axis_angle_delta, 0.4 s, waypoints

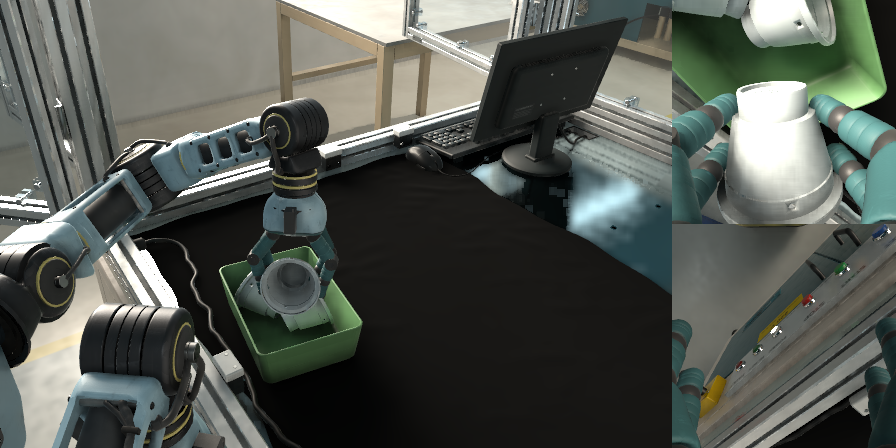R 345 50 120, 0 0 -100, 0 100 0, 112, tips 19 -66 131, 19 66 131, -19 66 131, -19 -66 131. L 366 402 136, 2 -19 -98, 99 11 0, 42, tips 19 23 132, 19 -35 132, -19 -42 131, -19 37 131. Camera 559 -249 673, -17 82 -55, 98 20 0

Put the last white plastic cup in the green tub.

right position: 0.0 0.0 0.0; rotation: 0.30 -0.95 0.09 0.1
left position: -1.1 -0.9 -0.8; rotation: -0.21 0.11 -0.97 4.3; gripper: 2.8; thumb: 0.0 -0.7 -0.2; index: 0.0 0.7 0.0; middle: 0.0 1.0 0.0; ring: 0.0 -0.6 0.0
